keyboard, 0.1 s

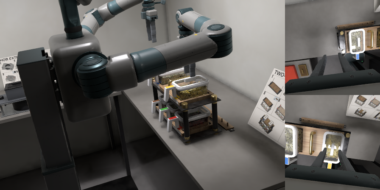R 158 509 1403, 0 100 0, 33 0 -95, 50. L 3 420 1777, 0 100 0, 33 0 -94, 50. Base. Camera 820, -5 39 92, 99 12 0

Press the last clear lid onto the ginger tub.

R> d3 r16 s17
